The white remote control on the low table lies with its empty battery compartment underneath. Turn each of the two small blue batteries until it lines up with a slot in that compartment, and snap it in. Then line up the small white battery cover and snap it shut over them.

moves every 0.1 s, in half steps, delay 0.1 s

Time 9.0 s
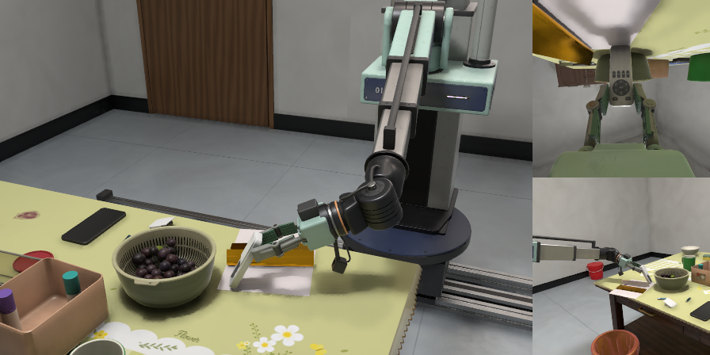C525 R496642472412547502497499400039e554610494

R535528498499500438500
R535528498498500436500
R529528498498500434500
R527528499498500434497
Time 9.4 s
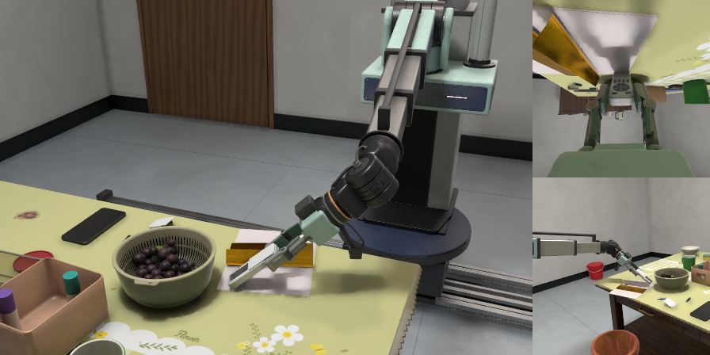C525 R502646471434575501496499400039e549600494

R520530498498500434500
R518532499499500434500
R515534500500500435500
R512532499498500436500
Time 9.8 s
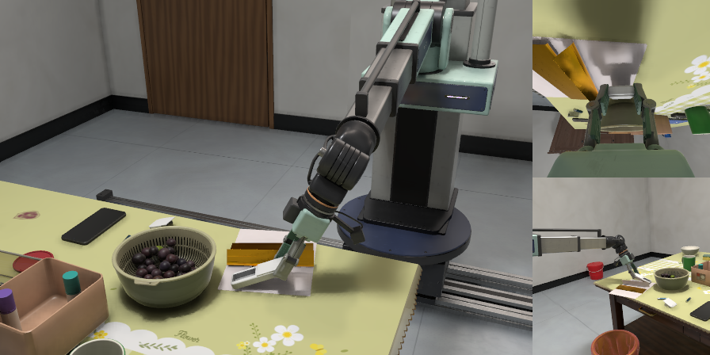C525 R505652471466594501496500400039e536594494

R508528500497500440500
R504524499498500444500
R504516499498500457500
R502510499499500469500
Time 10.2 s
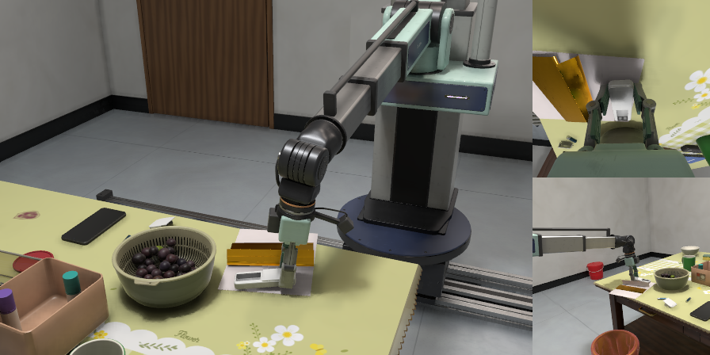C525 R507655471495600500496499400039e522594493

hold
hold
hold
hold
